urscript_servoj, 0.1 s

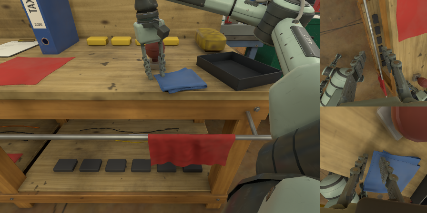R joints 117 66 -102 93 97 -107 52, 515 -422 882, -5 -11 -99, -44 -89 12, 32. L joints 134 26 -117 69 -50 80 -98, 651 103 1047, 25 -24 -94, 66 -67 35, 44. Torso joints 230. Camera 130 -62 1107, 58 -58 -58, -70 -71 0
servoj([2.0335, 1.1563, -1.7875, 1.6265, 1.6864, -1.8649, 0.9050]) # right
rq_move(186) # right
servoj([2.3377, 0.4504, -2.0339, 1.2050, -0.8682, 1.3976, -1.7111]) # left
rq_move(158) # left
set_torso([0.230])

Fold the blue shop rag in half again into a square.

servoj([2.0534, 1.1564, -1.8248, 1.6271, 1.6925, -1.8467, 0.9012]) # right
rq_move(203) # right
servoj([2.3362, 0.4475, -2.0338, 1.2012, -0.8679, 1.3987, -1.7118]) # left
